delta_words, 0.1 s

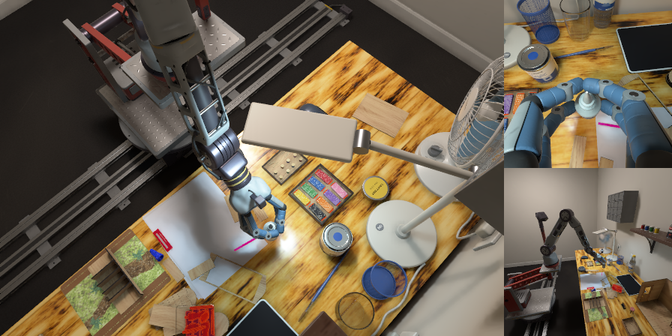R 1 860 206, 46 69 -56, -77 0 -63, 0, tips 18 -11 143, 18 1 140, -18 23 147, -18 -23 146. Camera 980, -5 92 39, 100 6 0

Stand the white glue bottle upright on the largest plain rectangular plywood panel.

R left 3 up 6 away 3 tipaway 0t500504498i500494497m500472489r500528489
